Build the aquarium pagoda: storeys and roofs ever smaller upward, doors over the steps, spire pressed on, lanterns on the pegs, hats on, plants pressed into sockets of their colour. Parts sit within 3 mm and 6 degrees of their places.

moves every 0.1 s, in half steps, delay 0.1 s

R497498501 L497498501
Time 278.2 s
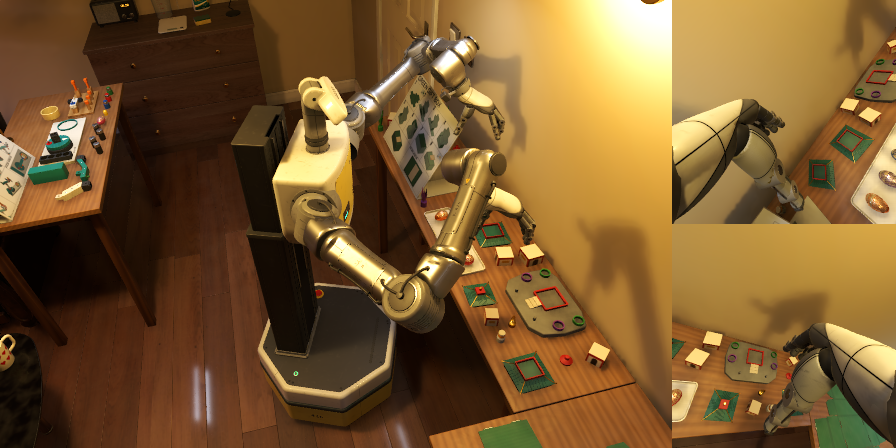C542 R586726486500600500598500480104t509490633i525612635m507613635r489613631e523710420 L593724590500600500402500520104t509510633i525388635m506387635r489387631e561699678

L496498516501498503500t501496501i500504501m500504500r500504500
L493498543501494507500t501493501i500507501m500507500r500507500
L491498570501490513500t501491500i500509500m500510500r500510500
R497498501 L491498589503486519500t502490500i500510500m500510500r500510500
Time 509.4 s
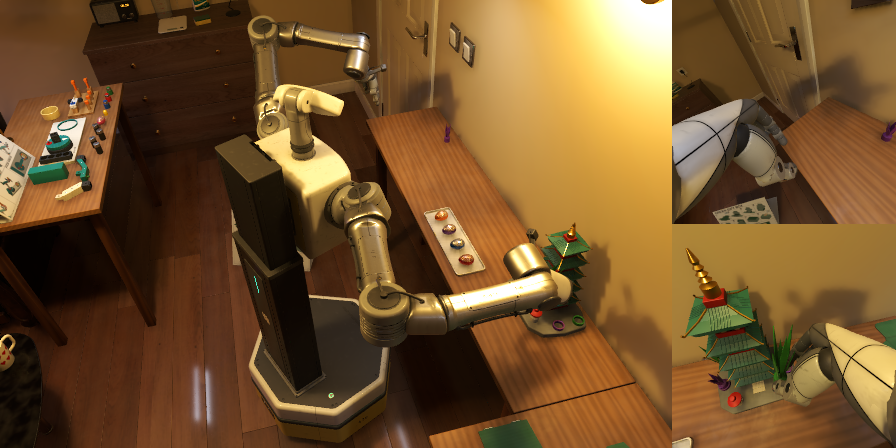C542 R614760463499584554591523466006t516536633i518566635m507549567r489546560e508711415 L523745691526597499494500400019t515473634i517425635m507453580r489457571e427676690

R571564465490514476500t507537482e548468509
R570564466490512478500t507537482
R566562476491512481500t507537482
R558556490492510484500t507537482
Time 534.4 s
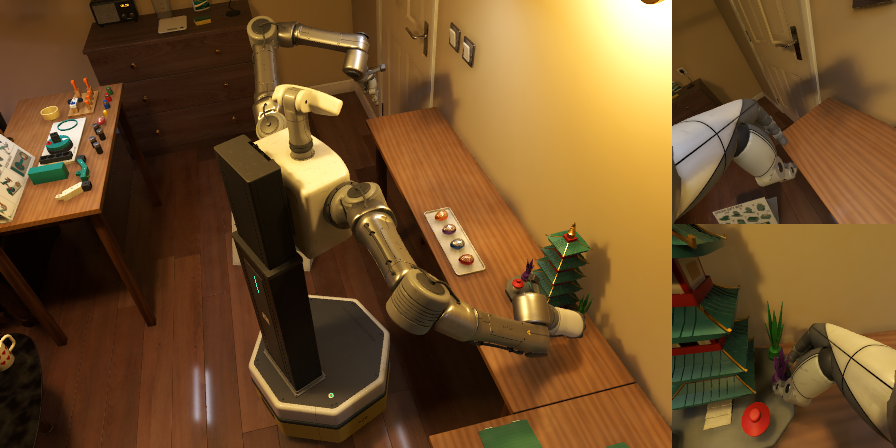C542 R628790460511586549596504471006t516535634i517565634m507548568r489547560e526706418 L522745691526597499494500400019t515473634i517425635m507453580r489457571e427676690

R497498501t505539482
R497498501t505539481
Rt505539481
R497498501t505539481
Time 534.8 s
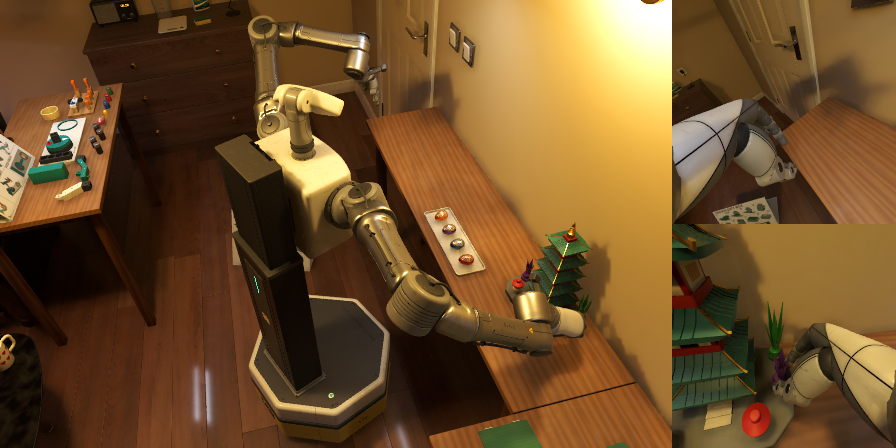C542 R628790460511587549596504472006t516535634i517565635m507548568r489547560e525707418 L523745691526597499494500400019t515473634i517425635m507453580r489457571e427676690

Rt505539481
Rt505539481 Li500500501
Rt505539481 Lt499506501i500492502m499499506r500500503
Rt505539481 Lt497519502i501480502m498490532r499501520
Rt505539481 Lt495530500i504471500m497461550r498478550
Rt505539481 Lt496529497i506477498m499447543r499442554
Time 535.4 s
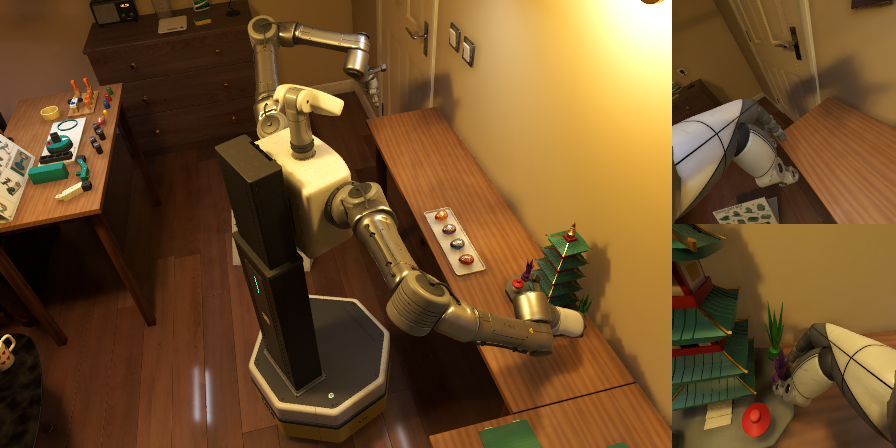C542 R628790460511587549596504472006t516535634i517565635m507548568r489547560e525707418 L523745691526597499494500400041t512486636i517409638m506449604r489459586e427676690

Rt505539481 Li507484497m502448520r500437535
Rt505539481 Lt499508498m502473503r501455508
Rt505539481 Lm501486500r501481499
Rt505539481 Lr500492498
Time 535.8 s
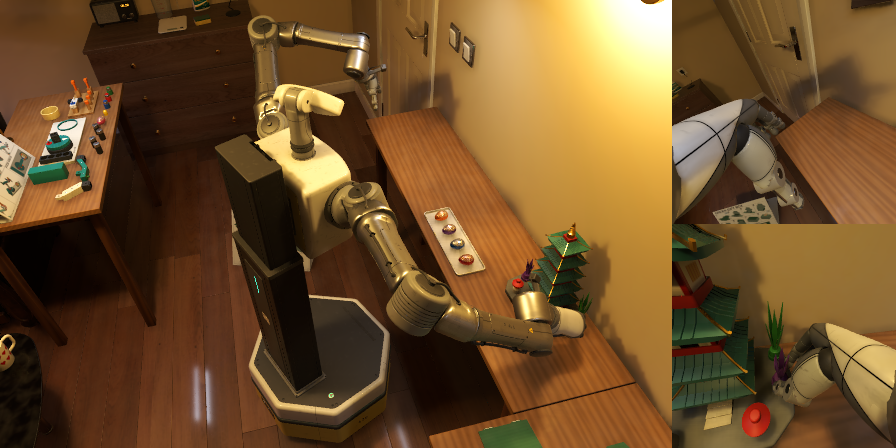C542 R628790460511587549596504472006t516535634i517565635m507548568r489547560e525707418 L523745691526597499494500400104t509510633i525389635m506391635r488392632e427676690

Rt505539481
Rt502525491i504477491 L493508501t501494501i500502501m500504500r500502500
Rt500504499i500496499 L483530504497504501500t501491501i500506501m500508500r500507500
Rt500499500i500501500 L473552508494506504500t502489501i500509501m500511500r500510500
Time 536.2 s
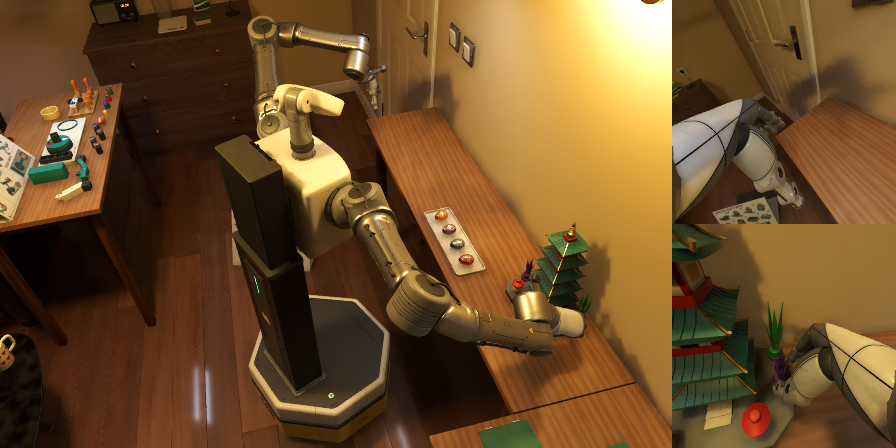C542 R628790460511587549596504472007t516534634i517566635m507548568r489547560e525707418 L522746691526597499493500400101t509506634i525389635m506390636r489389631e426677690

L466564510492506503500t502490500i500510500m500511500r500510500
L466568508492506503500t502490500i500509499m500511500r500510500
Rt500500499i500500499 L466566508494506504500t502490500i500509499m500510500r500510500
R498492495t499497500i500503500 L466566508493508506500t502491500i500509500m500510500r500511500
